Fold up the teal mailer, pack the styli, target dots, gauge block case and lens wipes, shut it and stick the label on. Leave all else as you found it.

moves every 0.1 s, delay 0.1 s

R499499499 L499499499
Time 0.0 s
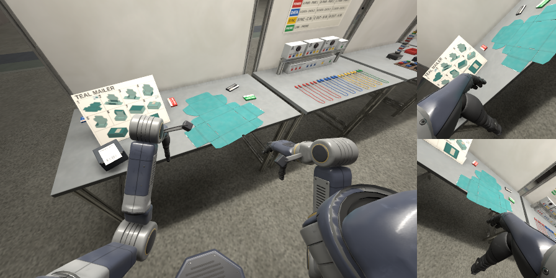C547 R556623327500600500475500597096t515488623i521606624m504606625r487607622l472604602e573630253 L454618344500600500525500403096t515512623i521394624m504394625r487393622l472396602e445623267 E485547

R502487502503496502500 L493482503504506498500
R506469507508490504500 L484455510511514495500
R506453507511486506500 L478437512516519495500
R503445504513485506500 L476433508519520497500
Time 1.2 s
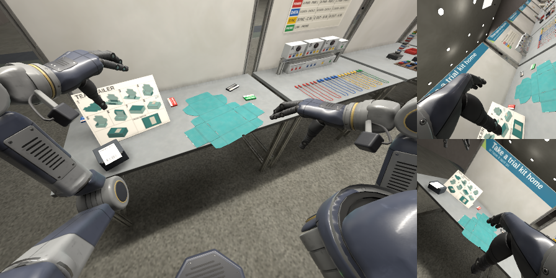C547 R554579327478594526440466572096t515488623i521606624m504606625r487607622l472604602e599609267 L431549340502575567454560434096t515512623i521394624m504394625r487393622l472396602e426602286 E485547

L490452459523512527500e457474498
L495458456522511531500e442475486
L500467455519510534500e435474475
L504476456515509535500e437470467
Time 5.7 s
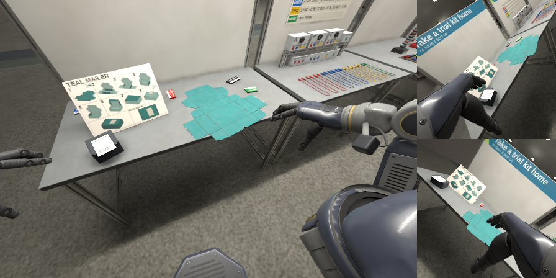C547 R554581327478594526440466573096t515488623i521606624m504606625r487607622l472604602e598609266 L395581286506594533483534408096t515512623i521394624m504394625r487393622l472396602e385605203 E485547

R500517499e501518500 L500517499e499518500
R500518499e501519500 L501518499e499518500
R501518498e501519500 L501518499e499519500
R501519498e500520500 L500519498e500520500
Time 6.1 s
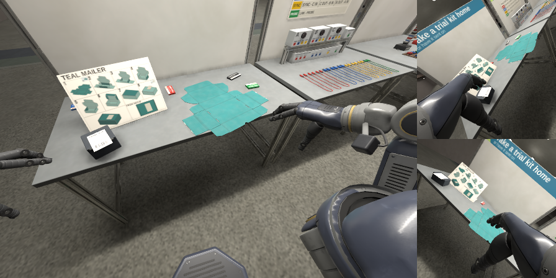C547 R554581327478594526440466573096t515488623i521606624m504606625r487607622l472604602e598609266 L395581286506594533483534408096t515512623i521394624m504394625r487393622l472396602e386605203 E485547

R500518499e501519501 L500518498e499519500
R500514499e504515503 L500514499e496515500
R500507499e504508502 L500507499e495508500
hold
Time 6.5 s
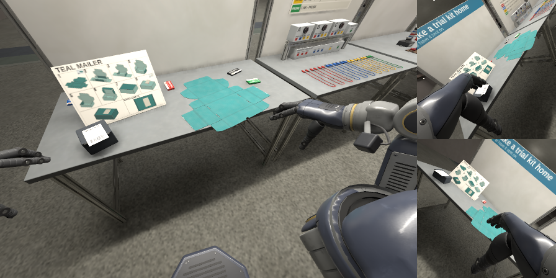C547 R554580327478594526440466573096t515488623i521606624m504606625r487607622l472604602e598609267 L394580286506594533483534408096t515512623i521394624m504394625r487393622l472396602e385604203 E485548

hold
hold
hold
hold
B501498500
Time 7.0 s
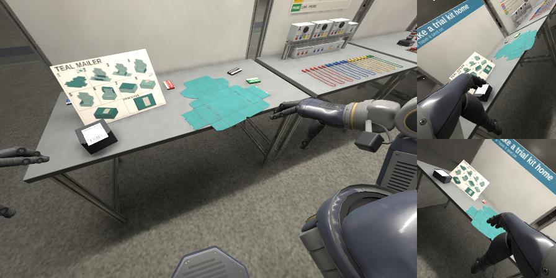C547 R554579327478594526440466573096t515488623i521606624m504606625r487607622l472604602e599609267 L394579286506594533483534408096t515512623i521394624m504394625r487393622l472396602e384604203 E485547

B504494501
B508487503
B513480504
R503502502500500500500 B517473504
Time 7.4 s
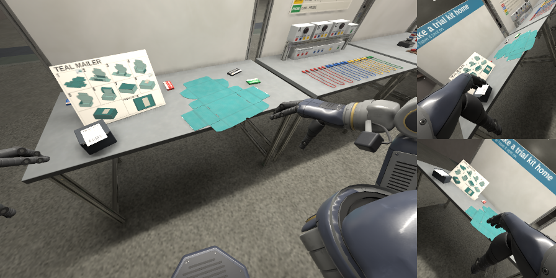C547 R554579328478594526440466572096t515488623i521606624m504606625r487607622l472604602e600609268 L395580286507594534483534408096t515512623i521394624m504394625r487393622l472396602e385605204 E485547

B521467505
B525461507
B528456508
R501500500 B531452509
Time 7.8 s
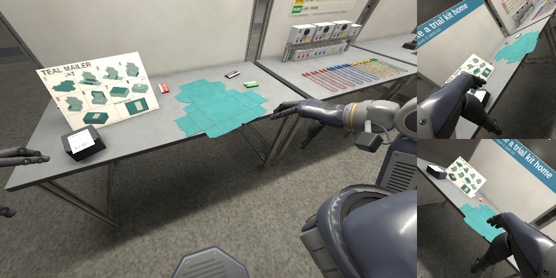C547 R554579328479594526440466573096t515488623i521606624m504606625r487607622l472604602e599609268 L395580286506594534483534408096t515512623i521394624m504394625r487393622l472396602e385605204 E485547

R502500500 B533449509
B535446510
B537443510
B538442510
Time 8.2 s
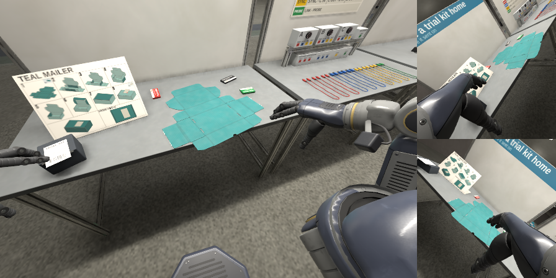C547 R554579327479594526440466572096t515488623i521606624m504606625r487607622l472604602e599609267 L394580286506594533483534408096t515512623i521394624m504394625r487393622l472396602e384605203 E485547

B538441510
B538441511
B537443511
B536445510
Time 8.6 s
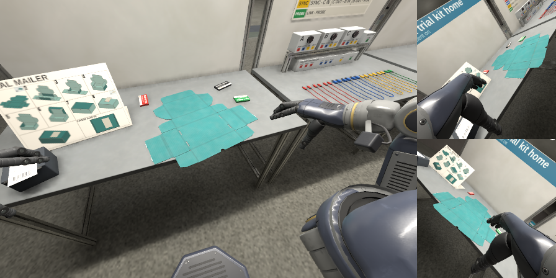C547 R554579327478594526440466573096t515488623i521606624m504606625r487607622l472604602e599609267 L394580286506594533483534408096t515512623i521394624m504394625r487393622l472396602e384605203 E485547

B534447509
B531451508
B529455508
B526460507
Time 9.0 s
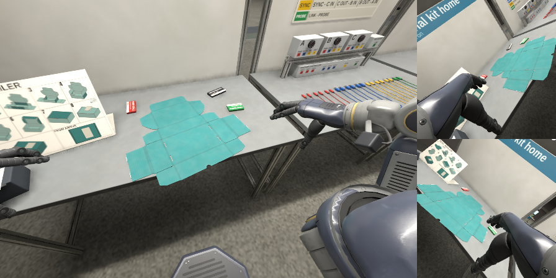C548 R554580327478594526440466573096t515488623i521606624m504606625r487607622l472604602e598609267 L394579285506594533483534407096t515512623i521394624m504394625r487393622l472396602e384604202 E485547

B522465506
B518471505
B515477504
B511484503
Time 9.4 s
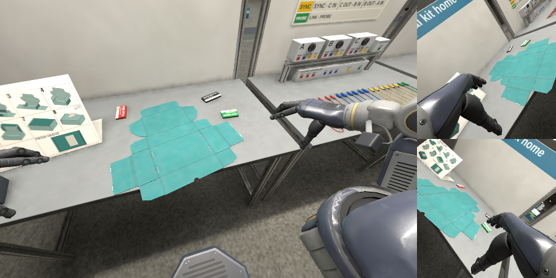C548 R554580327478594526440466573096t515488623i521606624m504606625r487607622l472604602e598609266 L394579285506594533483534407096t515512623i521394624m504394625r487393622l472396602e384604202 E485547

B506491502
hold
hold
hold
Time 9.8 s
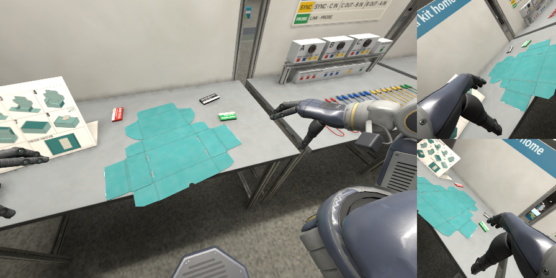C548 R554580327478594526440466573096t515488623i521606624m504606625r487607622l472604602e598609266 L394579285506594533483534407096t515512623i521394624m504394625r487393622l472396602e384605202 E485547

hold
hold
hold
hold
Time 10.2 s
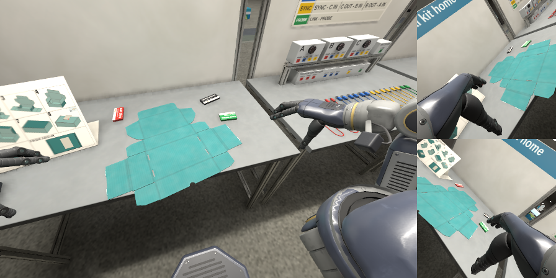C547 R554579327479594526440466573096t515488623i521606624m504606625r487607622l472604602e599609267 L394580286506594533483534408096t515512623i521394624m504394625r487393622l472396602e384605203 E485547

hold
E505500
E524502
E547504
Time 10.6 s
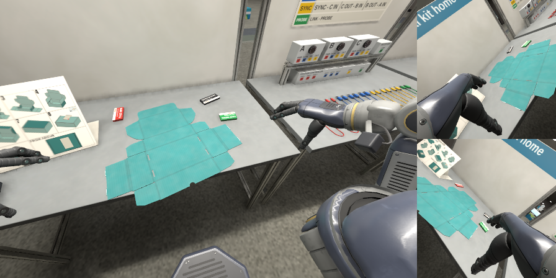C547 R555579327479594526440466573096t515488623i521606624m504606625r487607622l472604602e599609267 L395580286507594533482534408096t515512623i521394624m504394625r487393622l472396602e384605204 E485547

E559505
E550504
hold
hold
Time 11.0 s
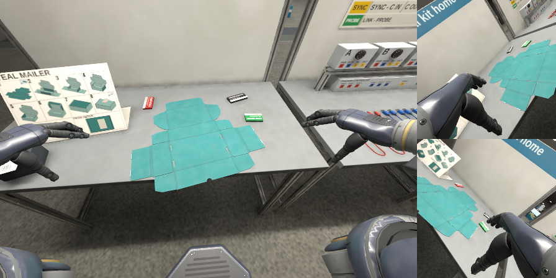C548 R574579313484594530457466584096t515488623i521606624m504606625r487607622l472604602e605608245 L409579306513594531464534413096t515512623i521394624m504394625r487393622l472396602e382604227 E497548

hold
hold
hold
hold
R498501502499500500500 L502502502499498500500
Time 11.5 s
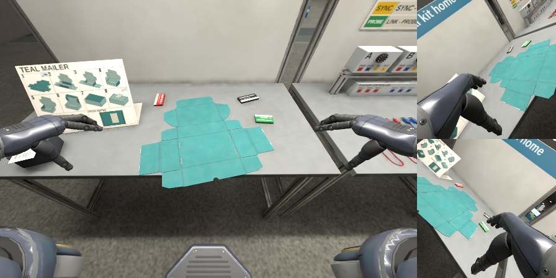C549 R578579309486594531461466585096t515488623i521606624m504606625r487607622l472604602e606608240 L413579310515594531460534415096t515512623i521394624m504394625r487393622l472396602e382604232 E500549

R489510521495502497500 L513513515493490503500
R479519542491505494500 L524525530486482505500
R475523552490506493500 L529531538484479506500
R474524554490506493500 L530532540484478506500
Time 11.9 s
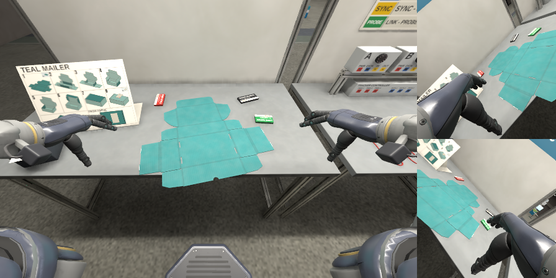C549 R572585321492597522463477590096t515488623i521606624m504606625r487607622l472604602e607605247 L419587318506598518475519405096t515512623i521394624m504394625r487393622l472396602e378599239 E500549

R474524552490506492500e501477548 L529531539484477507500
R474524551490506492500e496475549 L529530538485477507500
R474523551490506493500 L527531537487478507500
R474524552490506493500 L523534537489481506500
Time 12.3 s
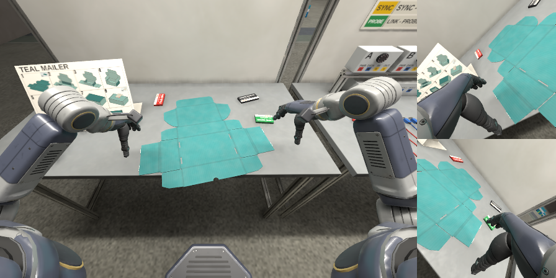C549 R562596344504600505470496595096t515488623i521606624m504606625r487607622l472604602e608596267 L431601334494600494507494400096t515512623i521394624m504394625r487393622l472396602e378585267 E500549

R474525551490506492500 L515537535493489503500
R474527549491506493500 L508538530e515509515
R475532542495504495500 L503535519e508510504
R479537534 L501529508
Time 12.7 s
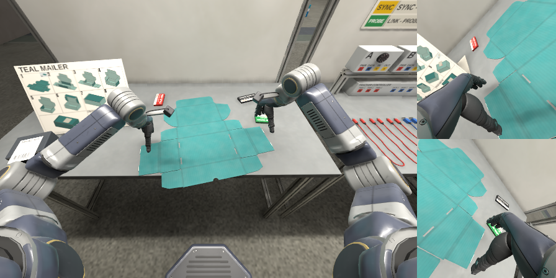C549 R551608365514598489478514597096t515488623i521606624m504606625r487607622l472604602e597587289 L437617348491598483521485403096t515512623i521394624m504394625r487393622l472396602e387585283 E500549

R487538521 L501517501
R494534510e493512499
R498520503
hold
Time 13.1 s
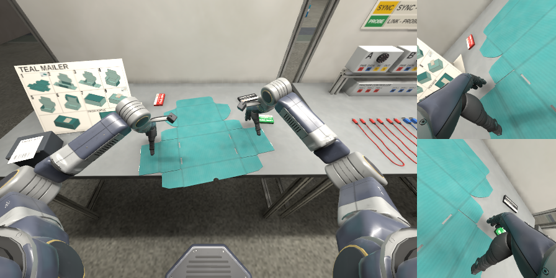C549 R546623373515598488479515597096t515488623i521606624m504606625r487607622l472604602e589590294 L437623349492598484521486403096t515512623i521394624m504394625r487393622l472396602e388588283 E500549

R500500499
hold
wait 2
L500500500
R501499499
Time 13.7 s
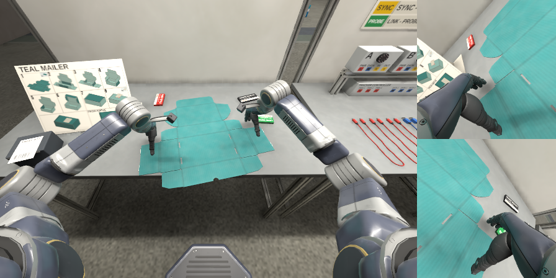C549 R546623373515598489479514597096t515488623i521606624m504606625r487607622l472604602e589591293 L437623349492598484521486403096t515512623i521394624m504394625r487393622l472396602e388588283 E500549

L500499500
hold
hold
hold
R499508498 L501508499
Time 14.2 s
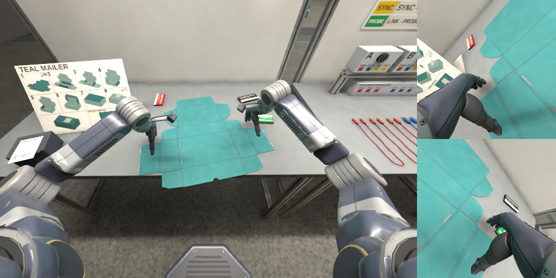C549 R546623373515598489479514597096t515488623i521606624m504606625r487607622l472604602e589591293 L437623350492598484521486403096t515512623i521394624m504394625r487393622l472396602e388588283 E500549

R498515497 L502515498
R497516495 L504516498
R497512494 L505512497
R497508493 L507508495
